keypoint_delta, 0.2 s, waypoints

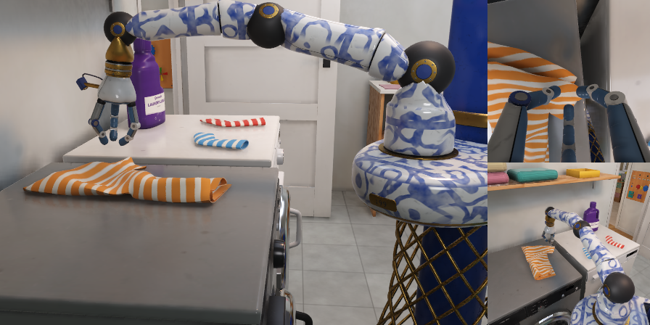R -309 259 1103, -15 99 1, 69 10 72, 29, tips 0 -23 145, 19 11 145, -19 11 145. Camera 1181, 0 28 96, 100 1 0

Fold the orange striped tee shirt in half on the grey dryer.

R508513505502504506529502494t500497501i503502502m497502502
